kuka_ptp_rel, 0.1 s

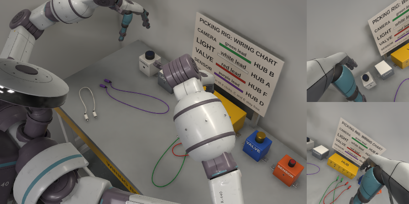R joints 131 63 -64 127 -100 97 -120, 608 -240 329, 0 0 -100, 100 0 0, 86, tips 21 -14 152, 22 129 153, 8 55 97. L joints 118 54 -56 113 68 -98 51, 723 242 305, 0 0 -100, -100 0 0, 119, tips 22 14 152, 30 -130 154, 6 -130 154. Torso joints 358. Base. Camera -36 -740 1209, 44 50 -74, 75 -66 0

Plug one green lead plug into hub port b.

R: GRIP(85.7)
R: SET_middle({middle_x -0.5, middle_y 0.3, middle_z -1.1})
